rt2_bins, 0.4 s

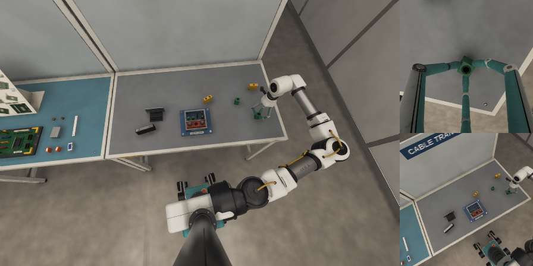R 475 -513 50, 0 0 -100, -34 -94 0, 29, tips 0 -20 198, 19 9 199, -19 9 199. Base. Camera 93 -25 945, 36 -8 -93, -23 -97 -1

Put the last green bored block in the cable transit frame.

0 128 128 137 128 128 128 234 128 128 128 129 129 129 127 129 129 128 128 128
